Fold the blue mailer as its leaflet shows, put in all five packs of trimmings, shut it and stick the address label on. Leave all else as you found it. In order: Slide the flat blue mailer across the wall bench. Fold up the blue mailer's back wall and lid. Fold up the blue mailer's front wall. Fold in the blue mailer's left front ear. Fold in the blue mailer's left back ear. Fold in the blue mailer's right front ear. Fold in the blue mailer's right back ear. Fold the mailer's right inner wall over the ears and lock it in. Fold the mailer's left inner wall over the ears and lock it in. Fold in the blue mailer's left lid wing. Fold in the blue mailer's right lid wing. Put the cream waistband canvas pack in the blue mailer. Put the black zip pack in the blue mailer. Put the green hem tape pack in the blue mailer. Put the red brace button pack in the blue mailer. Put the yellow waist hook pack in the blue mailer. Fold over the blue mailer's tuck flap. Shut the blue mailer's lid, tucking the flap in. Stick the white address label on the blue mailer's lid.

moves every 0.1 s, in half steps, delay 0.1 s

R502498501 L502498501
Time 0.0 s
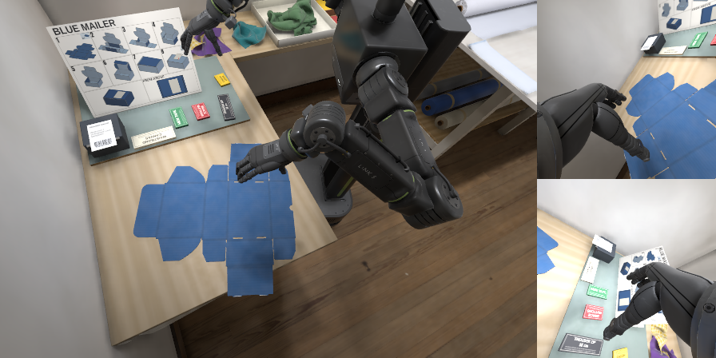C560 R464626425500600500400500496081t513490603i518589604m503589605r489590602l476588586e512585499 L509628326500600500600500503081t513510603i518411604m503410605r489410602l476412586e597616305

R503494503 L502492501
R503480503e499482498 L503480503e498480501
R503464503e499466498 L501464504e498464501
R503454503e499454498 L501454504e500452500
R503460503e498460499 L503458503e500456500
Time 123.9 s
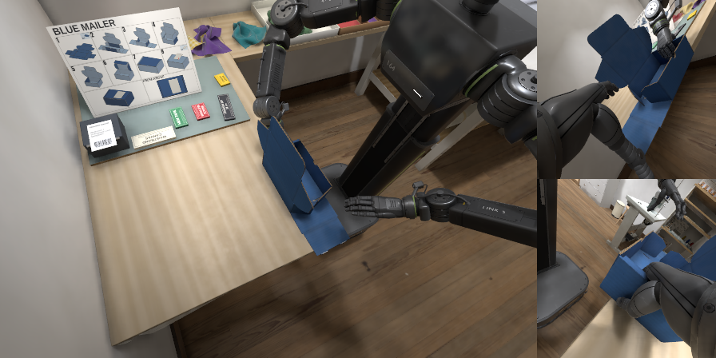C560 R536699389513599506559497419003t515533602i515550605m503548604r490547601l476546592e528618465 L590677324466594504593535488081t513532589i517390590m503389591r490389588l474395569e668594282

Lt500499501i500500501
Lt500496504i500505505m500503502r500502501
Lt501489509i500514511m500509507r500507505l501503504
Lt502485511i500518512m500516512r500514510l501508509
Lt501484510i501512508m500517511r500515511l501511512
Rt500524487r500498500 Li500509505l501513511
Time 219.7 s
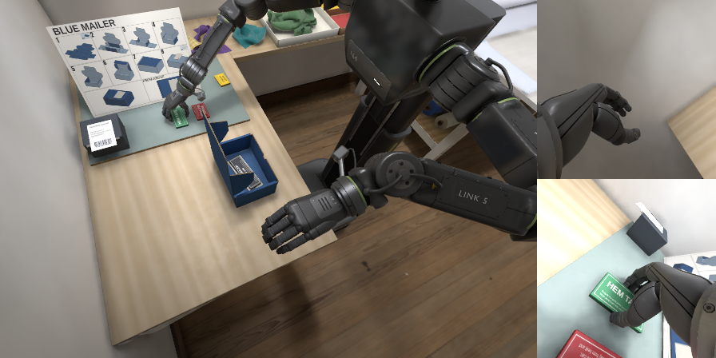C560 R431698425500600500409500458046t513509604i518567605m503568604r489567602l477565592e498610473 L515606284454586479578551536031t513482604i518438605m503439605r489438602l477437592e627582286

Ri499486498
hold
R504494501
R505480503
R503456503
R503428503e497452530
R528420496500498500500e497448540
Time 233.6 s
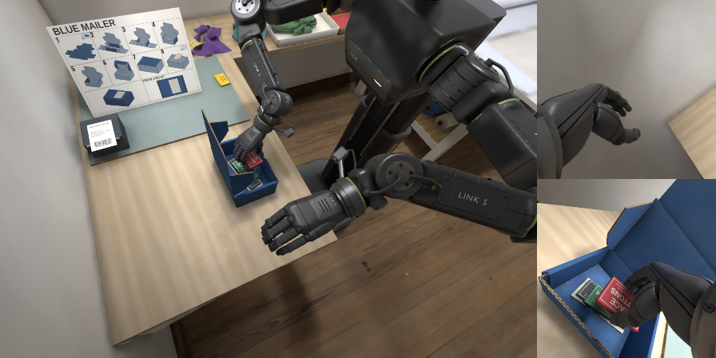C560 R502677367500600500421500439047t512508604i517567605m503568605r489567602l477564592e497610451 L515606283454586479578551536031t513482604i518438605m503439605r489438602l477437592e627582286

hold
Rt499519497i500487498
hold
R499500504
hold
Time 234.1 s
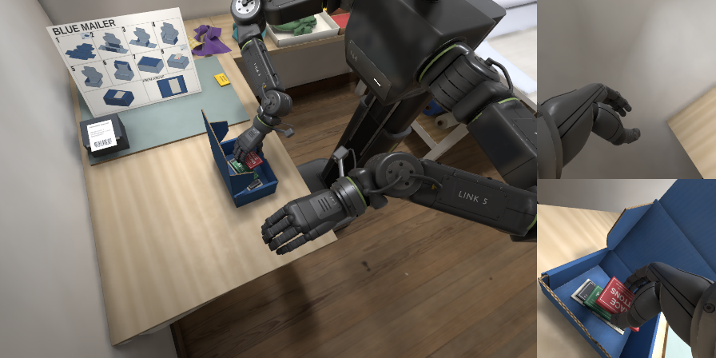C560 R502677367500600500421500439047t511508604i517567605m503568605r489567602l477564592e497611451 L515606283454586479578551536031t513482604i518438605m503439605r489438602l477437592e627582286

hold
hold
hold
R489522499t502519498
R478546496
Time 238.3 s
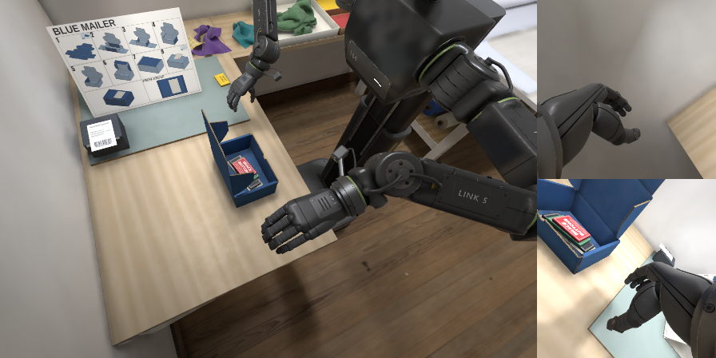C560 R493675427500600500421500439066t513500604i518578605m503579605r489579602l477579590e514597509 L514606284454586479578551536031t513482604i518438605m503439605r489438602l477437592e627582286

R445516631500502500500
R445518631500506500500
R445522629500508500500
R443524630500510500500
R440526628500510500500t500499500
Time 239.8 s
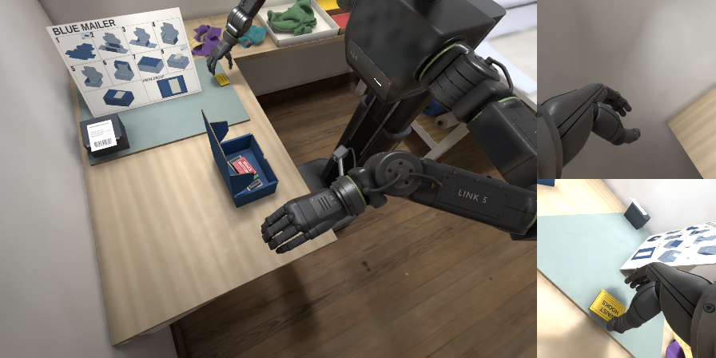C560 R469685481500600500415500447067t513499604i518579605m503579605r489579602l477579590e534591525 L514606284454586479578551536031t513482604i518438605m503439605r489438602l477437592e627582286

R503556503
R503558503
R505548503
R505534503
R504522499
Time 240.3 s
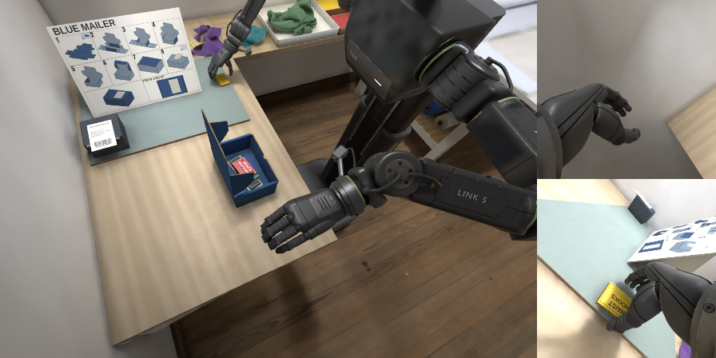C560 R469695482500600500415500447067t513499604i518579605m503579605r489579602l477579590e529595521 L514606284454586479578551536031t513482604i518438605m503439605r489438602l477437592e627582286

R504516499
hold
R502506499
hold
Rt500503500i500498500m500497501r500497500l500492502
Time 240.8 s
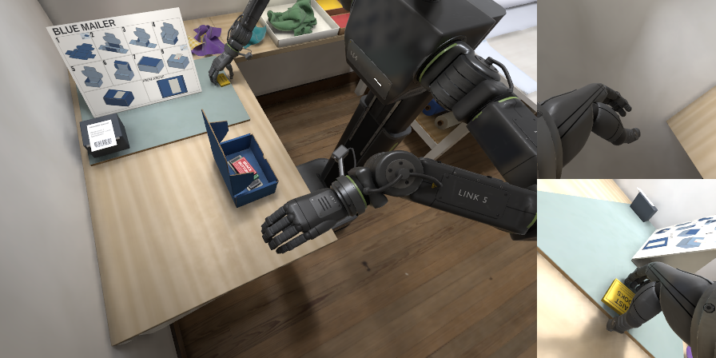C560 R469698482500600500415499447067t513499604i518579605m503579605r489579602l477579590e528598521 L515606284454586479578551536031t513482604i518438605m503439605r489438602l477437592e627582286

Rt500509500i500492500m500491501r500492500l500486502
Rt500513500i500488500m500488501r500488500l500484501
R505504503t500512500i500489500m500488500r500488500l500489500
Rt500511500i500489500m501488500r500488500l500496500
Rt500511500i500495500m501488500r500495500l500498500
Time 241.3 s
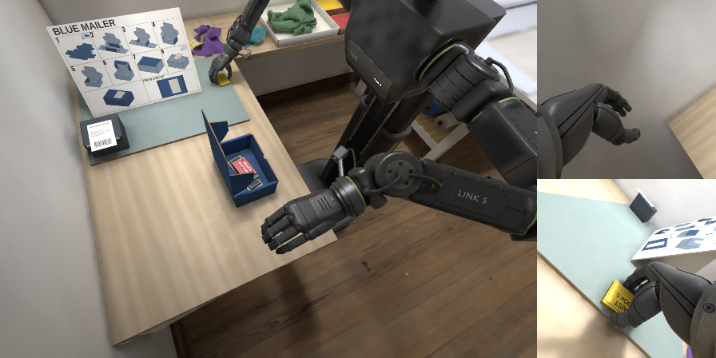C560 R469698481499600499415499447049t513509604i518568605m503574605r489568602l477563592e528598520 L514606284454586479578551536031t513482604i518438605m503439605r489438602l477437592e627582286

Rt500499500i500499500m500492500r500499500l500502500
Rt501505499i500495499m500503500r500498499
R502504501t501512498i500491498m500501499r501497499
Rt501519497i500489498m500501500
Rm500498499
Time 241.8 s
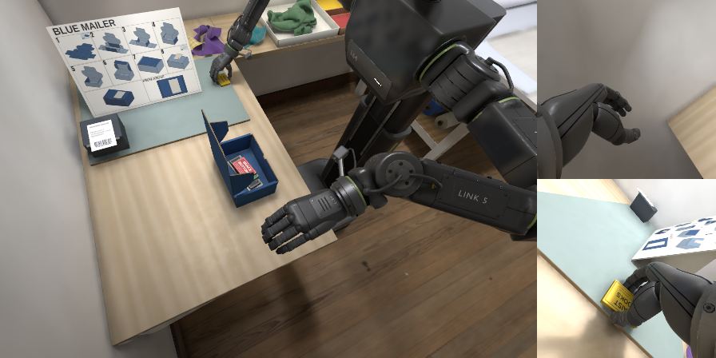C560 R469698481499600499415499447042t513511604i518565605m503566605r489564602l477563592e529598521 L515606284454586479578551536031t513482604i518438605m503439605r489438602l477437592e627582286

Rt501519496i500488498m500495499l500498500
hold
Rt501519497
hold
hold
R501488502
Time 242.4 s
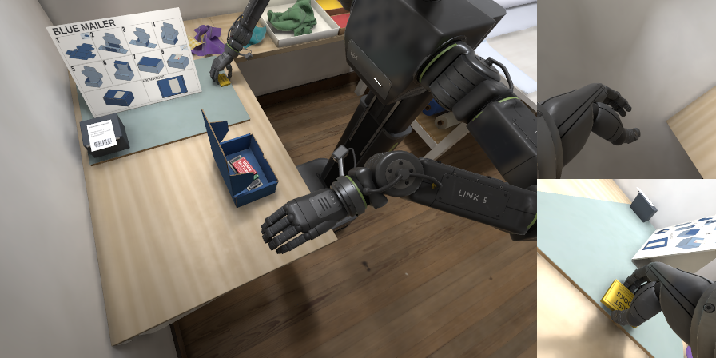C560 R469698482500600500415499447040t513512604i518565605m503565605r490565602l477561592e529598521 L515606284454586479578551536031t513482604i518438605m503439605r489438602l477437592e627582286

R501470504
R497442505
R501422498
R513428461
R525448417499496498500
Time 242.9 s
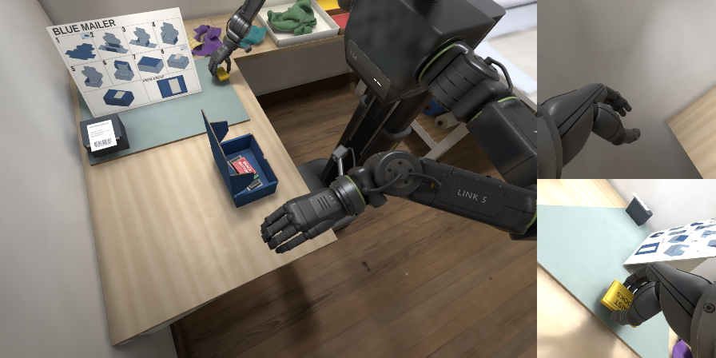C560 R469689482500600500415500448040t513512604i518565605m503566605r490565602l477561592e531593523 L514606284454586479578551536031t513482604i518438605m503439605r489438602l477437592e627582286

R534466381
R537476364500496500500e462510478
R539478359e449510467
R542476360499496502500e442510459
R549474364498496501500e437510450
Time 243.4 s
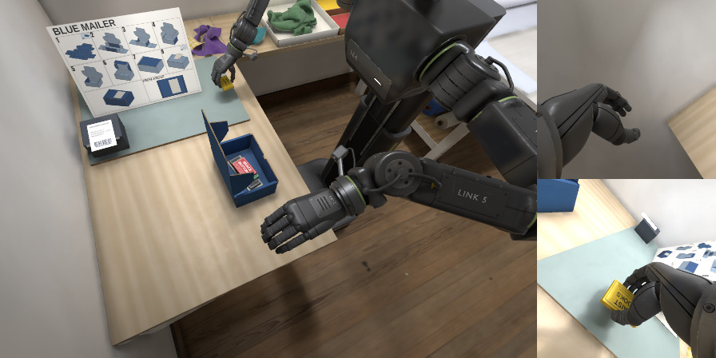C560 R475682456500600500416500446040t513512604i518565605m503566605r490565602l477561592e528593521 L514606284454586479578551536031t513482604i518438605m503439605r489438602l477437592e627581286

R554474367498496501500
R557474370498496501500
R557476370498496501500
R560476372500496500500
R562478373499496498500e430522404
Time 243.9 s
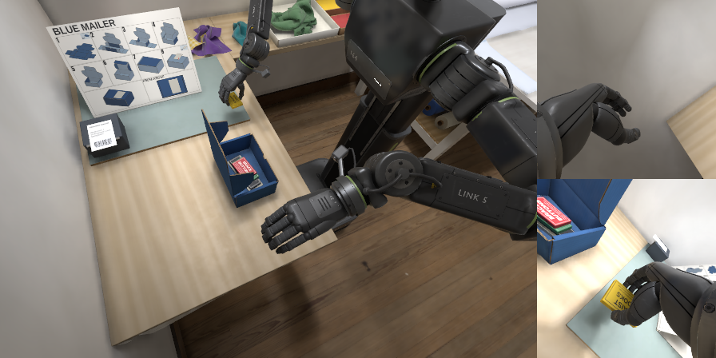C560 R486677428500600500418499443040t513512604i518565605m503566605r490565602l477561592e515596509 L514606284454586479578551536031t513482604i518438605m503439605r489438602l477437592e627582286

R560476373500496500500e432522391
R558474372498496501500e437520379
R559476368498496501500e441516365
R556480366500496500500e449514357
R547490363500496500500e461516349
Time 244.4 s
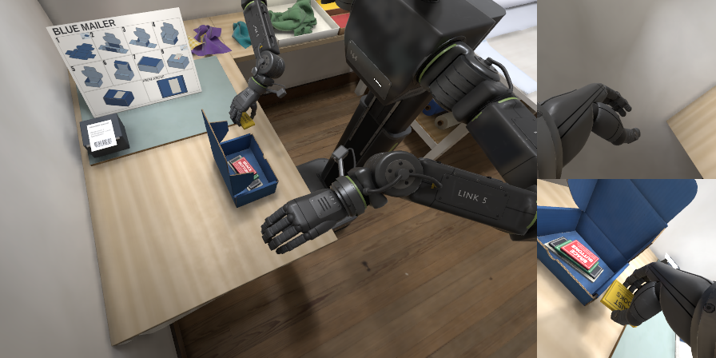C560 R498672401500600499419500441040t513512604i518565605m503566605r490565602l477561592e500601487 L514606284454586479578551536031t513482604i518438605m503439605r489438602l477437592e627582286

R535498360500496500500e476518349
R519512361498496501500e491524357
R506522367498496501500e502524368
R501520404e508522408
R500512450
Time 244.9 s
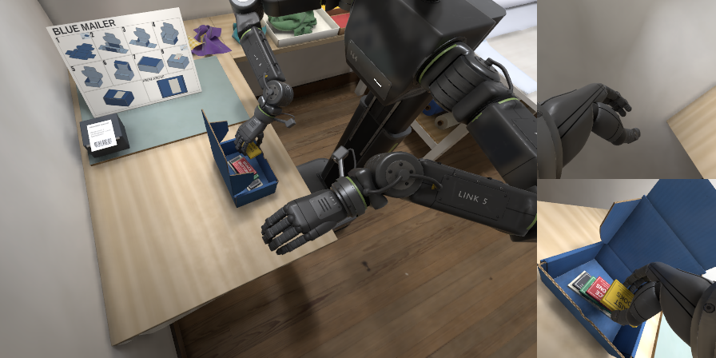C560 R503674371500600500421500439040t513512604i518565605m503566605r490565602l477561592e495605456 L515606283454586479578551536031t513482604i518438605m503439605r489438602l477437592e627582286

hold
hold
hold
hold
R488520495
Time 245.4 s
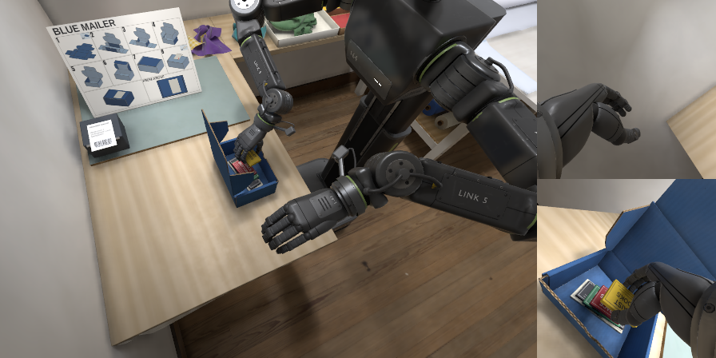C560 R502675367500600499421500439040t513512604i518565605m503566605r490565602l477561592e496606450 L515606284454586479578551536031t513482604i518438605m503439605r489438602l477437592e627582286

R479540492500498500500
R476560490
R483564493
R493552496500500500500
R498536501e507516488
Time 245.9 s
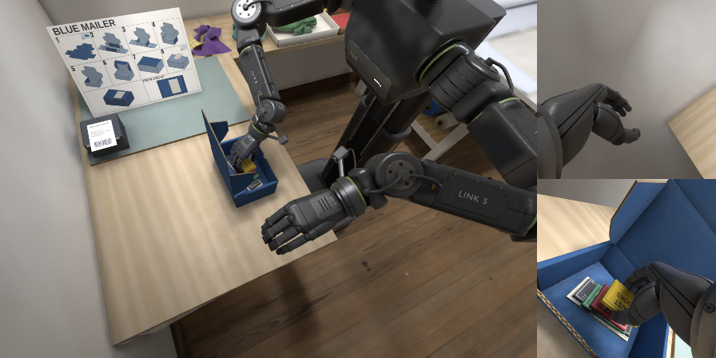C560 R499685365500600500421500438040t513512604i518565605m503566605r490565602l477561592e497611448 L515606283454586479578551536031t513482604i518438605m503439605r489438602l477437592e627582286

R499524502
R499518504t501514498i499491499m500498500r499498500
Rt500505500i500497500m500499500r500499500
Rt500499500i500501500m500501500r500501500l500501500
Rt500499500m500501500l500502500
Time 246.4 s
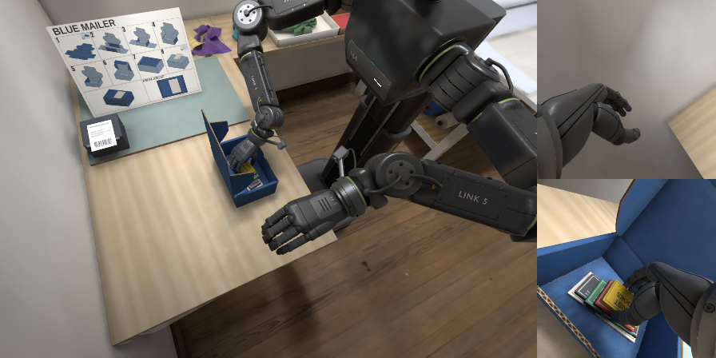C560 R498690365500600500421500438042t513511605i518566605m503566605r489565602l477561592e499614447 L515606283454586479578551536031t513482604i518438605m503439605r489438602l477437592e627582286

R501500502t500499500i500502500m500502500r500502500l500503500
Rt500498500i500502500m500503500r500503500l500503500
Rt500494500i500506500m500506500r500507500l500507500
Rt500493500i500507500m500506500r500508500l500512500
Rt500495500m500505500
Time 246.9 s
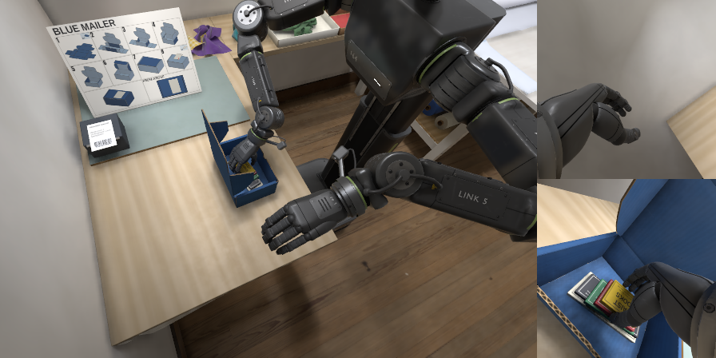C560 R498690365500600500421500438051t513507605i518571605m503571605r490571602l477568592e499614447 L515606283454586479578551536031t513482604i518438605m503439605r489438602l477437592e627582286

Rt500498500
hold
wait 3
R510476505
R519450509
R527430513
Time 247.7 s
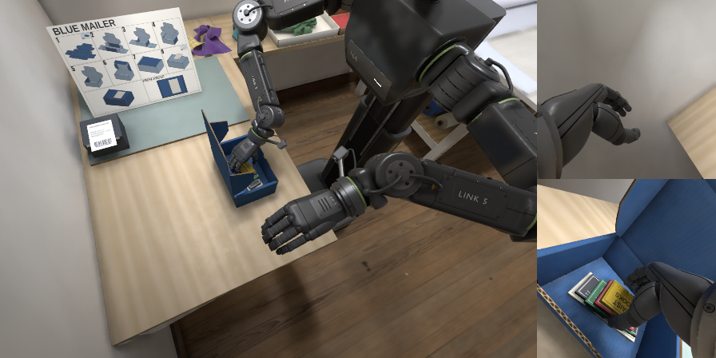C560 R499688366500600500421500438058t513503605i518574605m503575605r490575602l477576591e498614447 L515606283454586479578551536031t513482604i518438605m503439605r489438602l477437592e627582286

R525422513t500501500i499500500m500499501r500499500e485460513 L502504508500504500500t500502500i500498500m500498500r500498500l500498500
R512414507495502497500t500504500i499497500m500499500e485454513 L506532527499520498500
R499404496490502495500t500501500i500499500m500499500l500499500e486448515 L509566552498540494500t500503500i500497500m500497500r500497500l500497500
R488396489488504493500t500503500i500498500m500499500 L512588567498554492500t500503501m500497500l500497500
R485392486486504494500t500499500i501500500r500499500 L512596576498560492500i500498500r500498500
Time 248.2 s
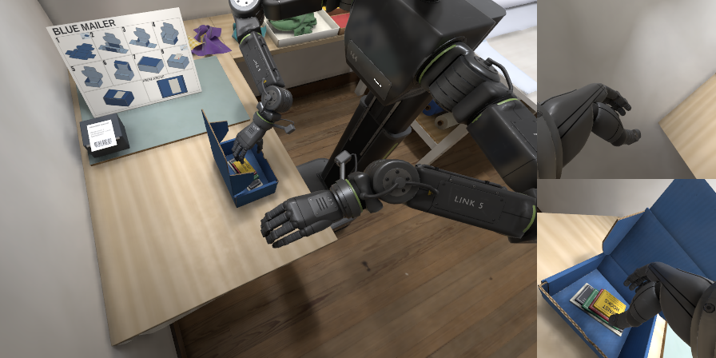C560 R502671366501600496421499439055t513506605i518573605m503573605r490574602l477575591e496605451 L515613289453587484583549525036t513485604i518436605m503436606r489435602l477434592e629583286

R485390486486504494500t500501500i500499500 L513598578498562492500t500504500i500497500m500497500r500497500l500497500
R485392486486504494500t500499500r500498500l500499500e491448517 L510598576498562492500t500502500i500498500m500498500r500498500l500498500
R488402487488504493500t500505500i500497500m500499500r500499500 L509588571500556494500t500504500i500496500m500496500r500496500l500496500
R490416486488502493500t500501500i500499500 L506576563500550494500t500503500
R494424487488502495500t500504500i500498500m500498500r500499500l500499500 L506568557500544494500t500502500i500498500e463490494
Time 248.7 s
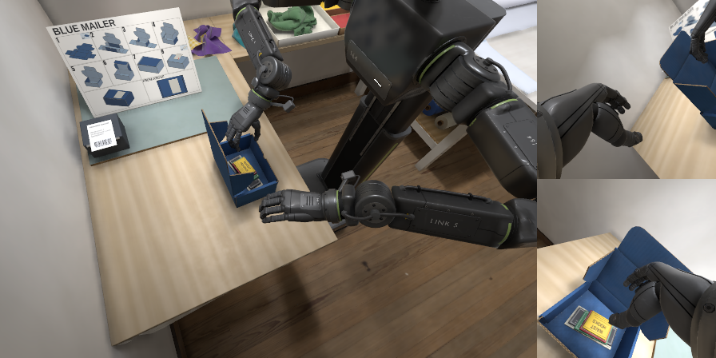C560 R499649362506599486419497442051t513508605i518571605m503573605r490573602l477574591e493595454 L517633304456590503589544486045t513489605i518432605m503432606r489431602l477429592e629586286

R493432490488502495500t500499500i500501500 L504562549499540496500t500503500i500497500m500497500r501497500l500497500e461502495
R492436494491502497500m500499500 L505560544497536497500
R490438495490504495500i500501500 L505558546497534497500r500498500
R479438498486504494500t500502500i500499500r500498500l500499500 L507564552499540496500t500504500i500497500m500497500r500497500l500498499
R457434504476506488500t500508500i500496500m500498500e500486542 L508576562499548496500e480544497
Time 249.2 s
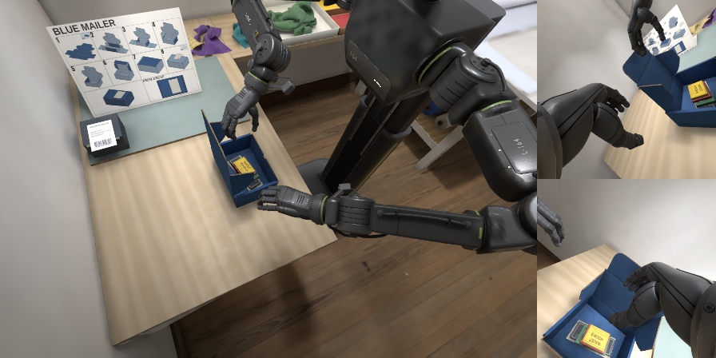C560 R497635360509597479417495444051t513508605i518571605m503571605r490572602l477573591e493589456 L519647314462591513583540461052t513493605i518428605m503428606r490428602l477425592e622588285

R434440518466508485500t500503500m500496500r500496500l500497500e503498566 L509590572500556494500t500505500i500496500m500496500r500496500l500497499e449572505
R414456532459512483500t500504500m500497500e508512583 L507598579498560494500l499496499e436574509
R402474542457512482500t500501500r500499500l500498500 L508604581498562492500t500504500i500496500m500495500r500496500l499494498
R397486545454512480500i500499500r500498500l500497500 L509602579498562492500m500497500r500497500
R410492541459512483500t500508499i500495500m500497500r500498500l500498500 L510586568498554494500
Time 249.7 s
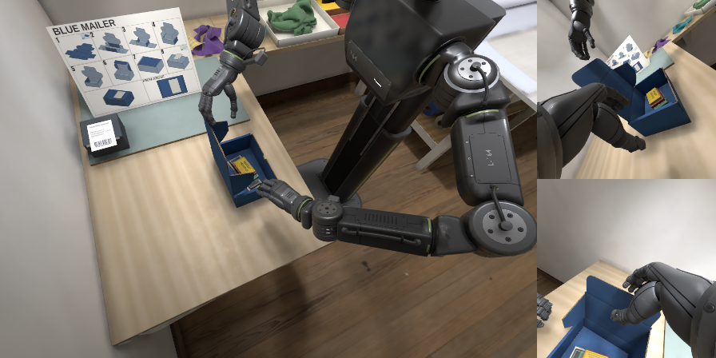C560 R482625363517587454413492451042t513513605i518567605m503568605r490568602l477569591e494589469 L521667329475593526562536430064t513499605i518423606m503423606r490422602l477421590e612602286

R442496528t500501500i500499500m500499500 L507552544499534496500
Rt500498500i500499500m500498500 L504522522
R495498504496502499500i500501500
R502498501
hold
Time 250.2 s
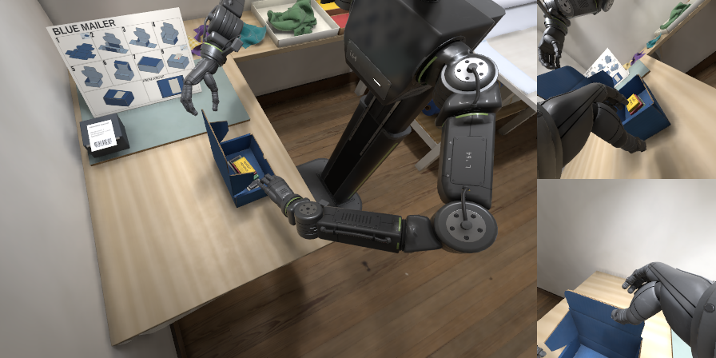C560 R472624367520578441411490456039t513514605i518565605m503566605r490566602l477568591e496593478 L522676336482594530548535419066t512500605i518422606m503422606r490421602l477420590e603609289

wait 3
L502498501
hold
L502498501
hold
hold
R502496499 L501514504
R501496498501500498500 L499532504
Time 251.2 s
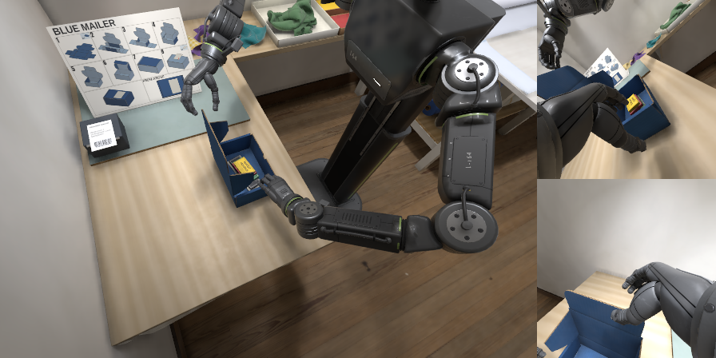C560 R472624367520578441410490457040t513513605i518565605m503565605r490566602l477568591e496594478 L522676336482594529548534419066t512500605i518422606m503422606r490421602l477420590e603609289

R501494498503498495500 L497544505
R501496498 L497546503
L499536504
L501526502
L501520502e489508505
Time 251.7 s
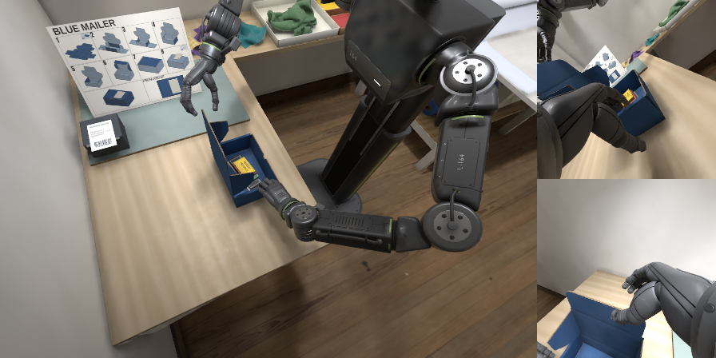C560 R472623366522579442411493456040t513513605i518565605m503565605r490566602l477568591e496593477 L521684337482594530548535419066t512500605i518422606m503422606r490421602l477420590e601614291

L501518504
R500498500 L501516504
hold
R498500501
Lm500503502
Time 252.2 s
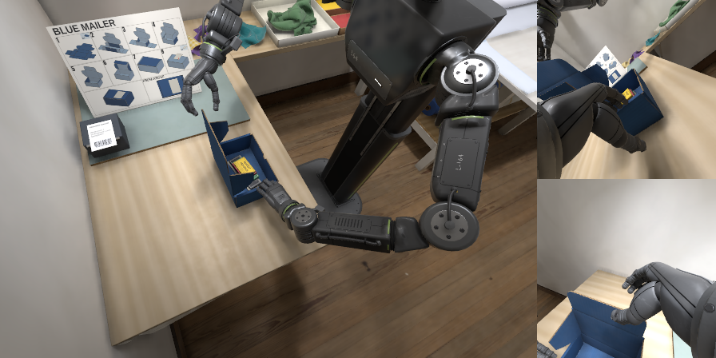C560 R472623366522579442411493456040t513513605i518565605m503565605r490566602l477568591e496593477 L521685337481593531548536420068t512500605i518421605m503419604r490421602l477420590e601615291

hold
Li499501500m500504502
R501514504t500503500i500498500m500499500r500498500l500498500
R502540506t500508499i500496500m500498500 Li499502500m500504502
R504564505t500505500i500495500m500495500r500495500l500494500 Lm500505502
R504578505t500504500i500495500m500495500r500495500e504534499
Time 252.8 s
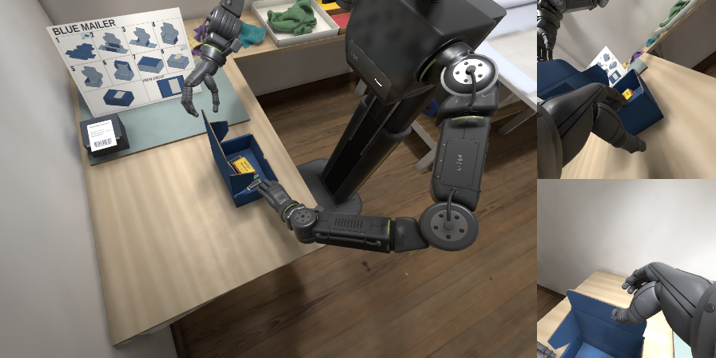C560 R472625366522579442411492456036t513516605i518564605m503565605r490565602l477566591e496594477 L521685337480593531548537420067t512500605i517421605m503420604r490421602l477420590e601616291

R503568503t500501500i500499500m500499500
R501544504t500506499i500496500m500499500r500498500
R501518502t500501500i500499500 Lm500505503
R501506502t500504499i500496499m500497499
Rt500502501i500496500m500495500r500495500l500495500 Lm500506503
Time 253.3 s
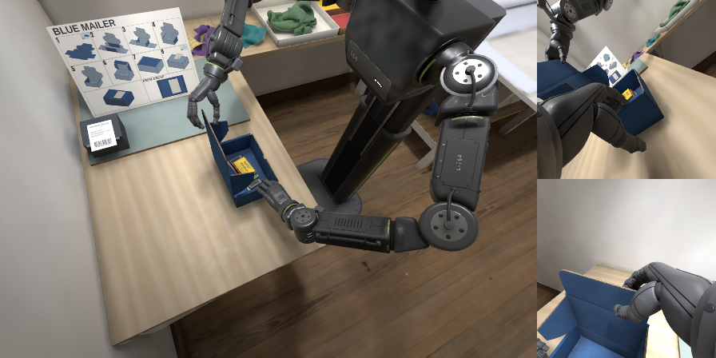C560 R473637367522578442411493456025t513522604i518558605m503561605r490560602l477562591e497599477 L521685337480593531548537420067t512500605i517421605m503420604r490421602l477420590e601616291

Rt500503500i500495500m500495500 Li500501500
Rt499503500m500496500r500495500l500495500 Li501500500
Rt499504500i500495500m500495500r500495500l500495500 Li501499500
Ri500495500m500495500r500495500l500495500 Lm500506502
Rt500503500i500495500m500495500r500495500l500495500
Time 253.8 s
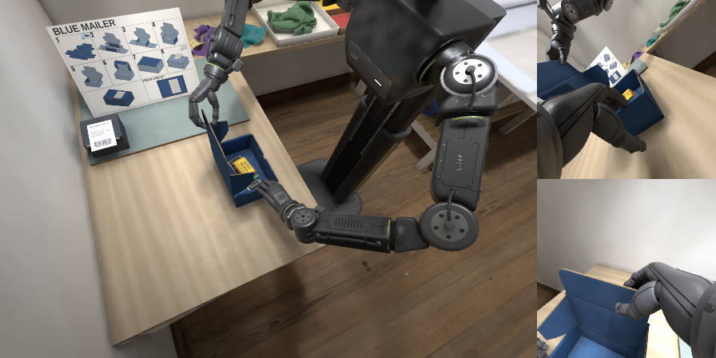C560 R473637367522579442411493456015t512526604i518552605m503554605r490554602l477555592e497599477 L521685337480593531548537420066t512500605i518422605m504420605r490421602l477420590e601616291

Rt500504500i500495500m500495500r500495500l500495500
Rt500504500i500495500m500495500r500495500l500495500
Rt500504500i500494500m500495500r500495500l500495500 Lm500507502
Rt500504500m500495500r500495500l500495500
Ri500499499m500496500
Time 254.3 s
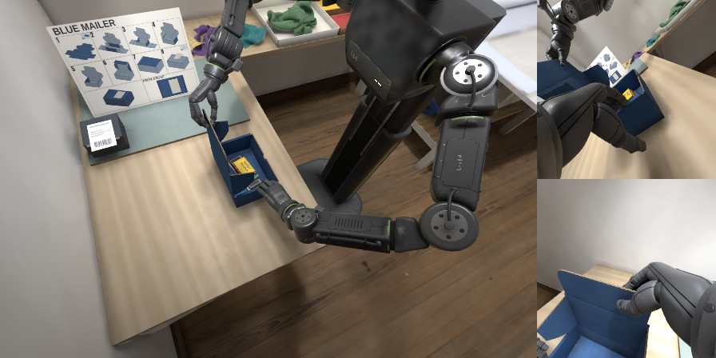C560 R473637367522579442411493456002t512531604i518545606m503546605r490546602l477547592e497599477 L521685337480593531548537420067t512500605i518422605m504420605r490421602l477420590e601616291

Rt501504498i499496498m500500499r500495500l500495500
Rt501509497i499494498m500500499 Lm499507502
Rt501513495i499494498m500499499
Rt501514495m500499499r500497499
Rt501515495i500494498m500497499l501499500
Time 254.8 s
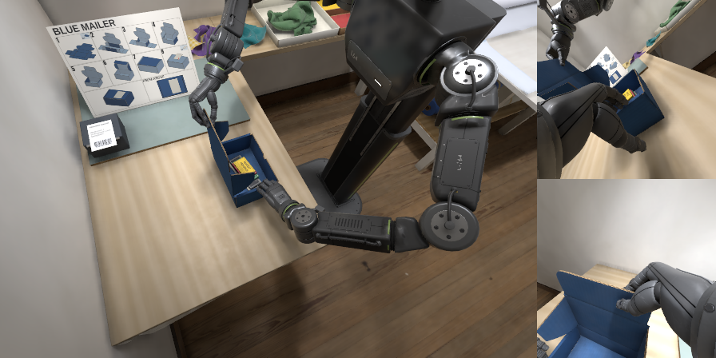C560 R473637367522579442411493456000t512531604i518543606m503543604r489541603l476541592e497599477 L521685337480593531547537420067t512500605i518421605m503421605r490421602l477420590e601616291

Rt501514495m500498499
Rr501496498 Lm500508501
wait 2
R512502507491502519500
R527506513480502539500
R537508518470500555500
R541510519468500562500
R538516516467500564500i499492497m500499500l499499500 Lm500508502
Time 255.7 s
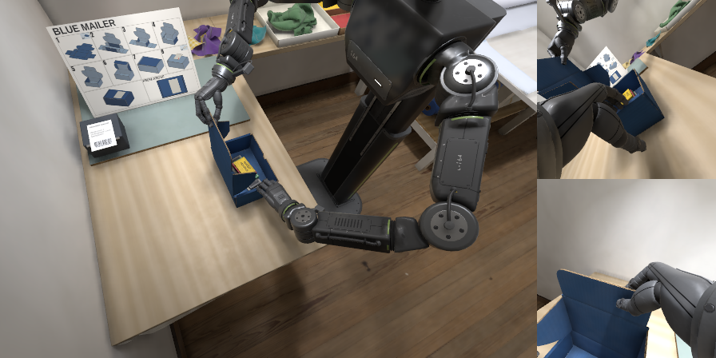C560 R476637368508576436414473457000t513532604i518543606m503543604r489540603l477541592e500606481 L521685337480593531547537420066t512500605i518421605m503421605r490421602l477420590e601616291

R534524515467500564500
R531532512464500563500e583624521
R528538510466502562500t499512496l501499500e597628511
R521544508468502560500e609628495
R512554507472502559500e600610485
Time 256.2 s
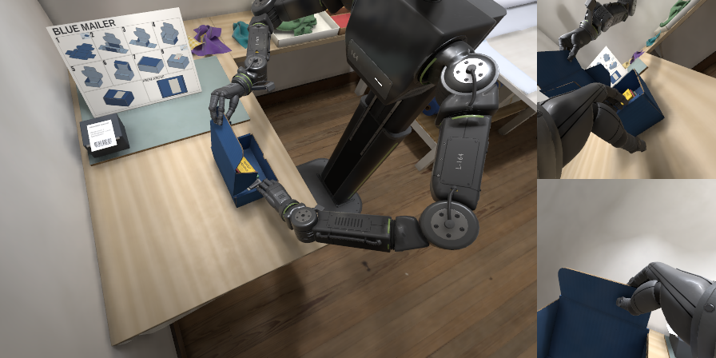C560 R482639371477555420437429469000t514534604i519545606m503543605r489540603l476540592e514629488 L521685337480593531548537420066t512500605i518421605m503421605r490421602l477420590e600616292

R502564501473504558500e560570472
R494570495472502559500
R487568491470498559500 Lm501508502
R478564488468496560500t501513495i499494497r502493497
R482550489476494547500i499496499l502495498 Lm501509501
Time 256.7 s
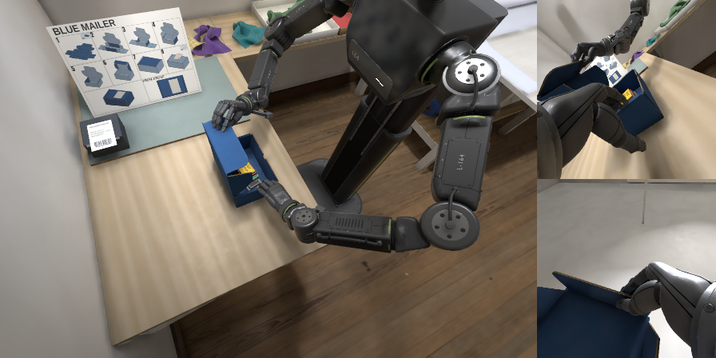C560 R481648371457523413474404488000t513531605i518542605m503545605r488545605l475545594e524643482 L521685337480593531548537420067t512500605i518421605m503420606r490421602l477420590e600616292

Lm501509501
R497520497
R499512498498498499500
hold
R500510500t504514495r501492496l501493498
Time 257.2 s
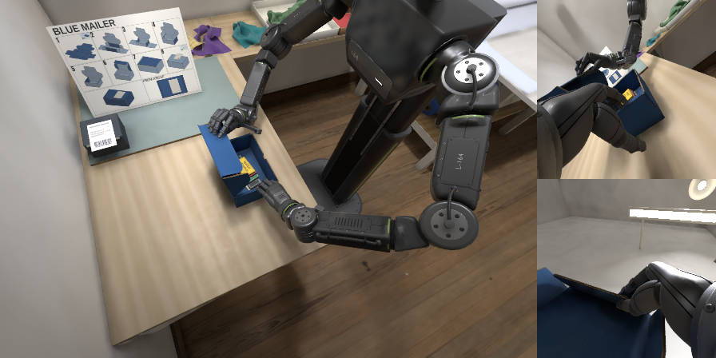C560 R479653370456503410497400498000t512531605i518542606m503545606r489547605l476546594e521644472 L521685337480593531548537420066t512500605i518421605m503421605r490421602l477420590e600616292

hold
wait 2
Rt504513496i500497499m501497499r502493497l502495498
R507500504507500481500t502506498i500499499m500499499r501497499l501497499
R519488509516500462500t500499500i499500500m499500500r499500500l499500500
R529472514525500444500i500501500m500501500r500501500l500501500
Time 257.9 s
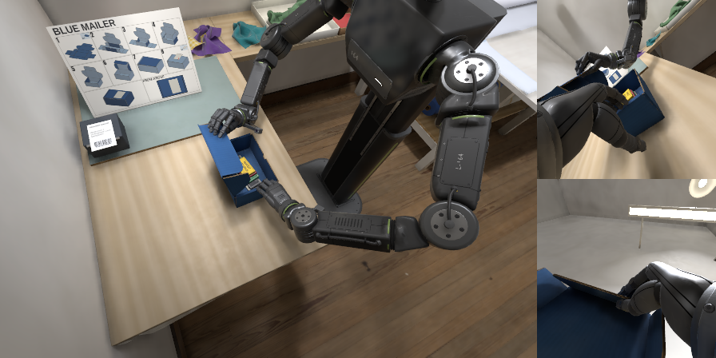C560 R479652370455507411493400496002t513530605i518543606m503546606r488548604l476547594e521644473 L521685337480593531548537420066t512500605i518421605m504421605r490421602l477420590e600616292

R537460518529500435500r500499500
R537454518529498437500t501500500i500501500r501499499l501500500e557516564
R536450514525496444500t500498499i500504500m500502499r500501499l500502500e545512545
R531450514521494452500t500492499i500513500m500508499r501506498l500510498
R531442512521494452500t500497500i500507498m500503500r501505498l500505499
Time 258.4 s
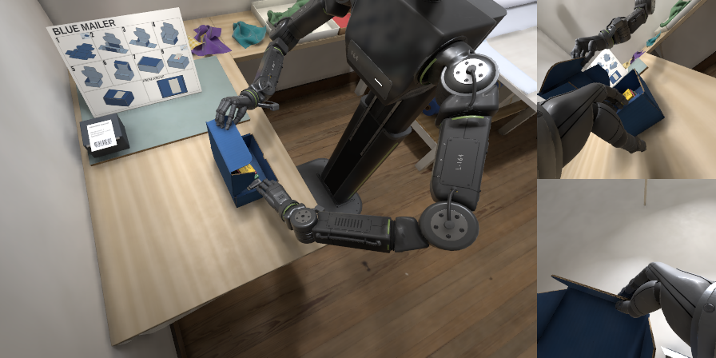C560 R485645373465541416452415478006t512528605i518543606m503548606r488550604l476550594e530645486 L521685337480593531548537420066t512500605i518421605m504421605r490421602l477420590e601616292

R529432512527496442500t500494500i500510499m500506500r501507499l501507499 Lm500509501
R517434507535498435500t500498500i500506500m500502500r501502499l500503499
R494444495540500438500t500493500i500509501m500508500r500506500l501505499
R474450483541502442500t500496500i500504500m500504500r500502500l500503499
R463452474540502446500t500492500i500508500m500508500r500507500l500508499 Lm500508502
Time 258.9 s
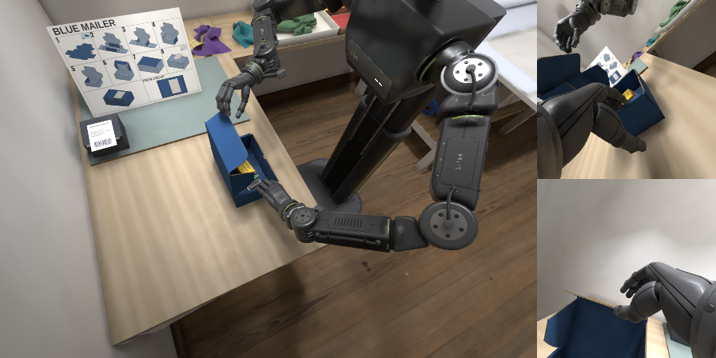C560 R488633374488567427424446464025t512520604i518557605m503557606r489558602l477559592e513626490 L521685337480593531548537420066t512500605i518421605m504422605r490421602l477420590e600616292

R453468462543502448500t500497500i500503500m500503500r500503500l500504500
R442506446545504449500t500493500i500507500m500507500r500507500l500507500
R444530444541502456500t500489500i500510500m500511500r500511500l500510500e454450403
R463528461527502471500t501489500i500512500m500512500r500511500l500510500
Rt501493500i500508500 Lm499509502
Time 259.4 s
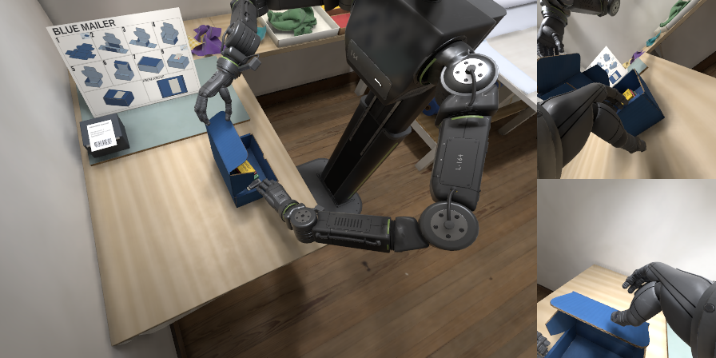C560 R478632365514585450411489456048t512509605i518569606m503569606r489570603l477572592e499610475 L521685337480593531548537420066t512500605i518421605m504421605r490421602l477420590e601616291

R495504497l500502499 Lm499509502
Rl500501500
Rr500501500
R500504500
R506526505501500498500
